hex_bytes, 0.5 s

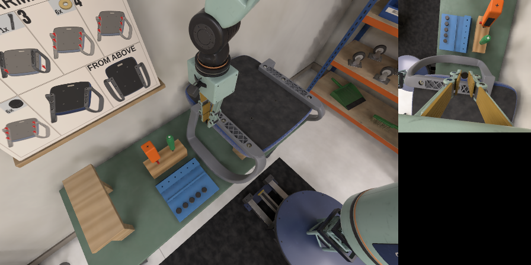R 31 564 386, 0 100 -1, -62 1 78, 22. Base. Camera 841, -1 87 50, 100 1 0

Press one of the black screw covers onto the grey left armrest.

544BE683A800800800EB0800800800
